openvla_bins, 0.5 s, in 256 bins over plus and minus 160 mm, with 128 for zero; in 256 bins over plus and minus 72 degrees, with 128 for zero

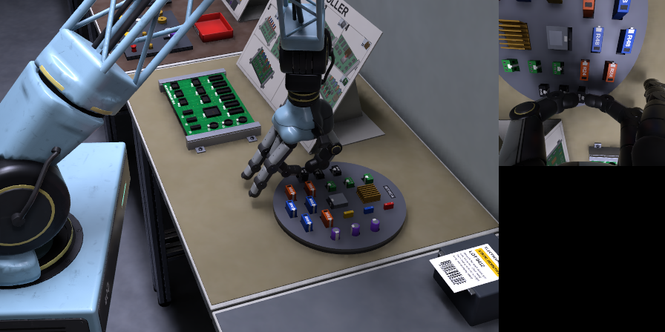R 109 11 1419, 4 78 62, -96 21 -20, 7, tips 0 -17 158, 30 112 167, 0 14 159, -30 109 169. Camera 919, 0 -79 -62

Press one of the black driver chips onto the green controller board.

128 114 116 128 128 128 0 128 127 128 128 118 133 128 130 129 128 125 131
